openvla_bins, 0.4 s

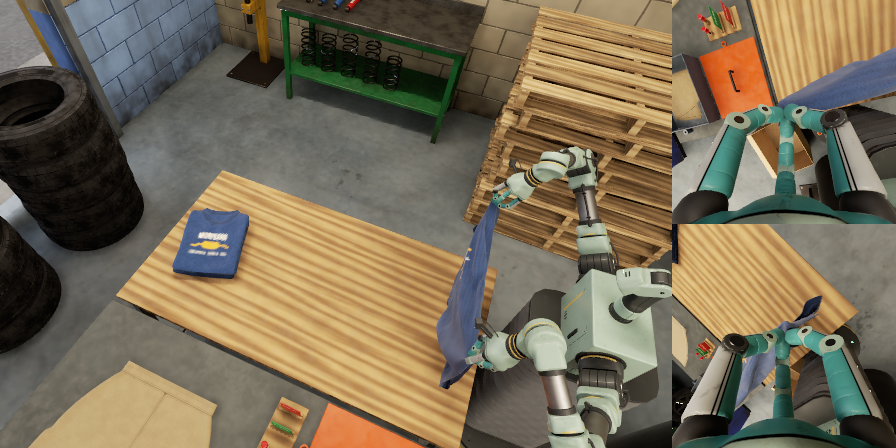R 572 -80 1459, -42 43 80, 87 45 21, 0, tips 0 -7 144, 7 6 144, -5 1 142. L 368 362 1111, -42 43 80, 19 -82 54, 1, tips 0 9 144, 4 -6 143, -9 -1 143. Base. Camera 1604, 4 -60 -80

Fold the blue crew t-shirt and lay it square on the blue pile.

128 128 128 128 127 128 65 128 128 128 128 128 128 128 128 128 128 128 128 128 128 128 63 128 128 128 128 128 128 128 128 128 128 128 128
